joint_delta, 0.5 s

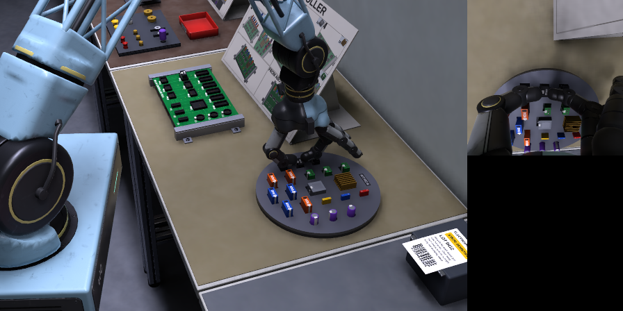R joints -52 44 -11 110 14 24 16, 524 429 22, 6 2 -100, 96 26 6, 8, tips 0 -17 157, 30 123 158, 0 14 159, -30 123 158. Torso joints 580. Camera 346 -684 919, 2 79 -62, 100 -3 0

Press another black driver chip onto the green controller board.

R498492498503498506501492t500504498i500493505m500494498r500495505
